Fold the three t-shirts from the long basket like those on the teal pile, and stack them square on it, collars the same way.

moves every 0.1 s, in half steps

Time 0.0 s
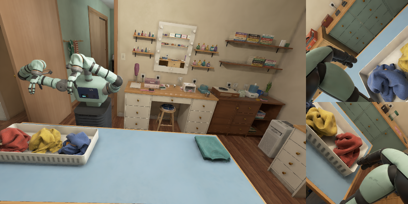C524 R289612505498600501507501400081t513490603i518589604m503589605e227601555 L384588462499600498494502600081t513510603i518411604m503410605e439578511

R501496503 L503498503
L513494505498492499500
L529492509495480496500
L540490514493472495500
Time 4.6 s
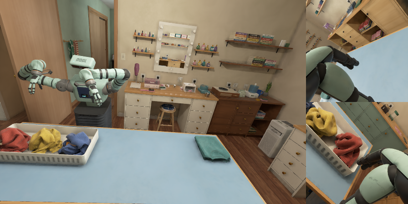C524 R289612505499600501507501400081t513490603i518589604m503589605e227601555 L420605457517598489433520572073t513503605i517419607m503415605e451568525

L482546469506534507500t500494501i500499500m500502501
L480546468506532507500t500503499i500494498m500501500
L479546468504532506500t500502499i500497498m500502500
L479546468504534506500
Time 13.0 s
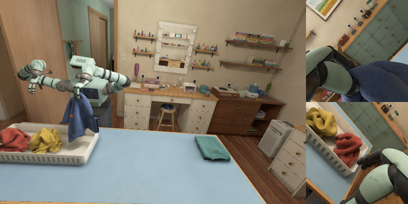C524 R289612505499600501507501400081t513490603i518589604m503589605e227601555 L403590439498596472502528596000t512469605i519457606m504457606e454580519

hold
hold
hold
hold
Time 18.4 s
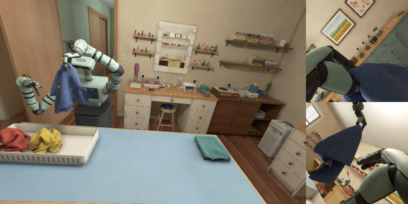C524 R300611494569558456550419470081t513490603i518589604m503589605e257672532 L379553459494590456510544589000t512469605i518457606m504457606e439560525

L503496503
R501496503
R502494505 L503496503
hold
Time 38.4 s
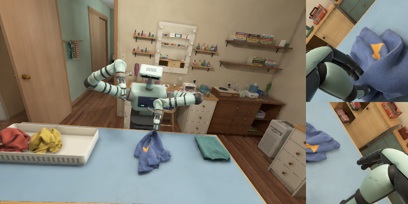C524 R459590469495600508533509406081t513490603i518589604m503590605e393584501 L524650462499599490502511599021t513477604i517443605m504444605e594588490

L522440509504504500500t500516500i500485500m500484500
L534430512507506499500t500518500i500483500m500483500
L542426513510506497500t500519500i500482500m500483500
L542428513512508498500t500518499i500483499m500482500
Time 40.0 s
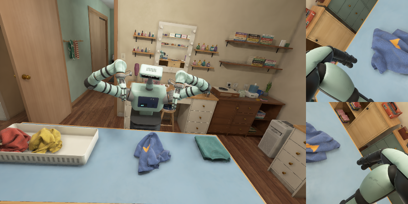C524 R459590469495600508533509406081t513490603i518589604m503590605e393584501 L552599469501599512520488597081t513510603i518411604m504411605e615574519

hold
hold
L499498502
hold
hold
L499498502
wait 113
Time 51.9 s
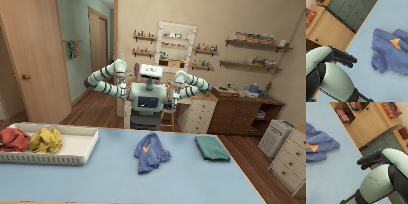C524 R459590469495600508533509406081t513490603i518589604m503590605e393584501 L552599469502599512520488597081t513510603i518411604m504411605e615574519

R516520476t500501501i500498501m500498500 L497518486t500499501i500501501m500502500
R532544453498500499500t500507502i500496501 L492538467497498501500t500497501i500503501
R537554441t500501501i500498501m500498500e527546450 L490548459496498500500t500493502i500504501m500501500
R537554441498500499500t500508502i500496501m500498500 L492548462496498500500t500484503i500508502m500503500
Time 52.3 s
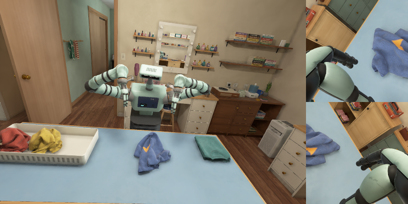C524 R464598460495600508533509406081t513493604i518586605m503588605e397590493 L550606463501599510519489598081t513507604i517415606m504412605e614577514

R538554444496500499500t500516502i500491502m500495500 L492546462t500498500i500501500m500504500
R538550448t500503500i500496500 L490540466496498500500t500491501i500503500m500504500e493512475
R535552450496500499500t500499500i500499500m500499500e534552460 L491544468495498502500t500504499i500493498m500501500
R534552449t500509500i500493500m500495500 L492546467495498502500t500501499i500496498m500505500
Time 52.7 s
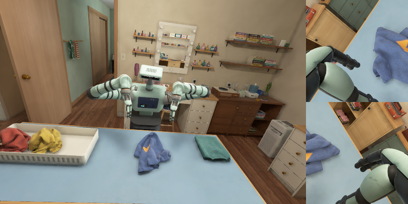C524 R472610447496600506533507406070t513500606i518580606m503584605e404599484 L548617454501600508517492598067t513499606i517422607m504416605e613581509

R535556445496500499500t500499499i500499499m500496500 L492548462496498500500i500495498
R537556441t500507500i500496500m500496500 L490548459496498500500t500499499i500500498m500505500
R537554441496500499500t500492498i500503499 L490548461496498500500t500496500i500498499m500501500
R536554443t500498499i500499500m500496500 L490546466496498500500t500484501i500505501m500505500
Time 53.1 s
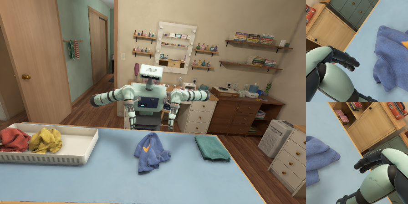C524 R480623433497600505533506406061t513504606i518577606m504579605e412609478 L546629445500600506516494599066t513500605i517421606m504421605e610587503

R534552447496500500500t500499499 L490544466496496500500t500498500i501498499m500503500
R535552445494500500500t500507500i500495500m500497500 L491544464495498502500t500499500i501504499m500505500
R534554443t501522499i500485500m500492500 L491546464495498502500t500501500i500500499m500501500
R534554443496500499500t500502500i500498500m500496500 L491546464496498500500t501487499i500504500m500504499
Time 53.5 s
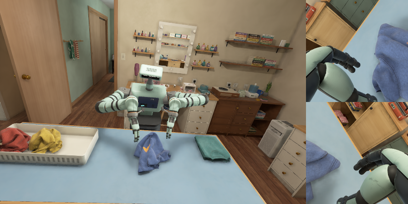C524 R488635420497600504533505406051t513509605i518571606m504574605e422618473 L544639436499600503514497599057t513494605i518424607m504425605e608593497

R536552443t500503500i500498500m500496500 L492546462496498500500t500499500i500496499m500503500
R536550443494500498500t500494500m500498500 L490546461496498500500t500500499i500502499m500505500
R535552445 L491544464496498500500i500506499
R535554445t500500499i500499499m500498500 L491544464496498500500t500499499i500508499m500504500
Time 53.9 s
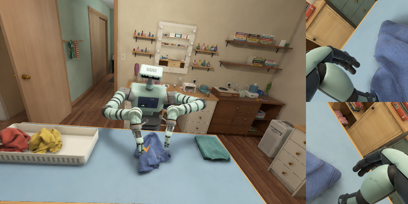C524 R496648407498600503533503406047t513510605i518569606m504570605e434625471 L542650427499600501512499599051t513491605i518425606m504430605e603600492

R535554445494500498500t500504500i500498500 L491546464496498500500t500495500i500500499m500502500
R532552448t501515498i500491499m500495499 L490546466496498500500t501481498i500507500m500507499
R519548469t500504500i500497500m500498500 L493544480t500500501i500504500m500501500
R505544493t500496500i500501500 L500544496497500501500t500505500
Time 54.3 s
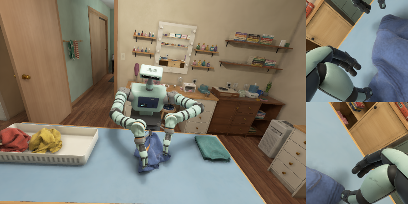C524 R503660396498600501533502406034t513519604i518563605m504567605e447628470 L540661420499600499511501599034t513480604i518432605m504435605e599607488

R499542504 L499542502
R498542506i500503500m500501500 L497542503
R499544504 L499544502
R499542502 L499540502
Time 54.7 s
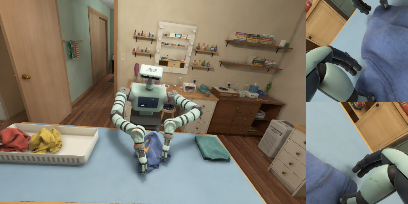C524 R503671396498600500533501406044t513511604i518567605m504568605e446633471 L540672420499600499511501599044t513489604i518433605m504433605e599614487

R499524502 L499524502
R499504504
hold
Rt499500500 Lt500499500
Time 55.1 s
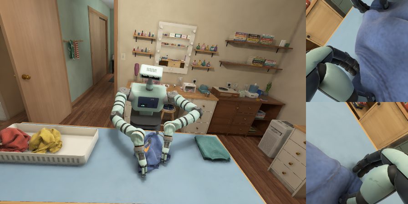C524 R503674396498600500533501406045t513511604i518568605m504568605e447635472 L540675420499600498511502599044t513490604i518433605m504433605e599616487

L499498502
hold
R497496503
hold
Rt500501500
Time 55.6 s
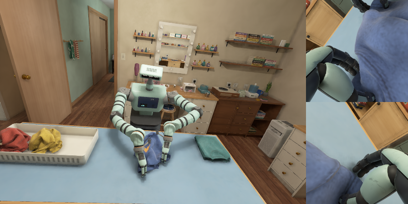C524 R503674396498600500533501406044t513511604i518568605m504568605e447635472 L540675420499600499511502599044t513489605i518433605m504433605e599616487

Lt499499501
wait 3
R499500504 L499500502
R499502504 L499502502t500500499
R499502504t499500500
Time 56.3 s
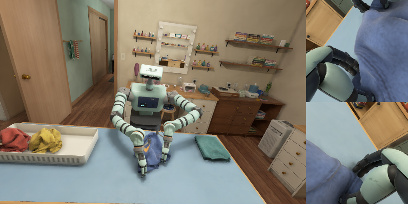C524 R503675396499600500533501406044t513511604i518568605m504568605e447635472 L540675420499600499511502599043t512489605i518433605m504433605e599616487

hold
hold
R497502501 L499502502
R497504503 L499506502
R499504504
